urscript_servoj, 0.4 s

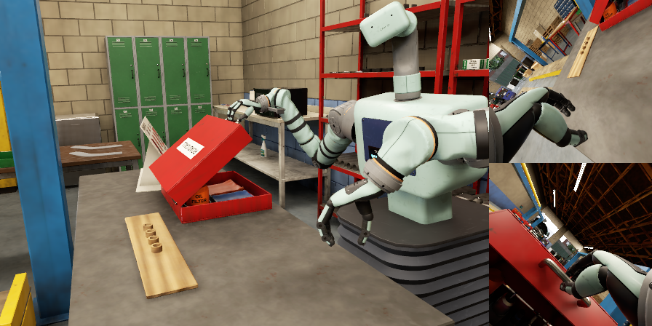R joints -12 47 72 127 105 -80 17, 335 -524 289, 66 -1 -75, 75 -1 66, 4, tips 13 34 104, 18 51 105, 3 51 104. L joints 65 100 -54 131 103 -54 34, 429 261 166, 0 0 -100, -83 56 0, 38, tips 13 -14 105, 18 -65 105, 3 -65 105. Torso joints 227. Base. Camera 823 778 448, -36 -91 -22, -93 38 -3
servoj([-0.2025, 0.8145, 1.2525, 2.2245, 1.8328, -1.3972, 0.2965]) # right
rq_move(243) # right
set_thumb([0.013, 0.034, 0.104]) # right
set_index([0.018, 0.051, 0.105]) # right
set_middle([0.003, 0.051, 0.104]) # right
servoj([1.1391, 1.7539, -0.9476, 2.2885, 1.7932, -0.9392, 0.5965]) # left
rq_move(133) # left
set_thumb([0.013, -0.014, 0.105]) # left
set_index([0.018, -0.065, 0.105]) # left
set_middle([0.003, -0.065, 0.105]) # left
set_torso([0.227])
set_base([0.000, 0.000, 0.0000])

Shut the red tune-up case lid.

servoj([-0.2238, 0.7658, 1.2811, 2.2397, 1.8747, -1.3991, 0.2581]) # right
rq_move(255) # right
set_thumb([0.015, 0.056, 0.093]) # right
set_index([0.017, 0.038, 0.099]) # right
set_middle([0.003, 0.045, 0.101]) # right
servoj([1.1366, 1.7603, -0.9474, 2.2933, 1.7918, -0.9331, 0.5948]) # left
set_index([0.018, -0.065, 0.106]) # left
set_middle([0.003, -0.064, 0.105]) # left
set_base([0.000, 0.000, -0.0001])
